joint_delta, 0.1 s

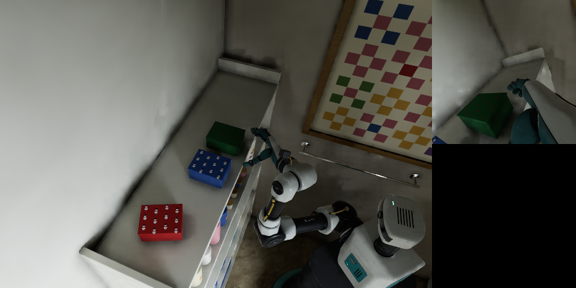R joints 101 6 91 -76 -104 59, 362 -434 1480, 66 -62 -42, -61 -77 18, 96, tips 15 -24 116, 21 117 117, 4 119 118, -13 119 114, -28 115 94. Torso joints 283. Camera 738 143 2274, -26 -60 -75, -92 39 1

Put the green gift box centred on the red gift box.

R483545520525493500500t500500500i500500500m500500500r500500500l500501499
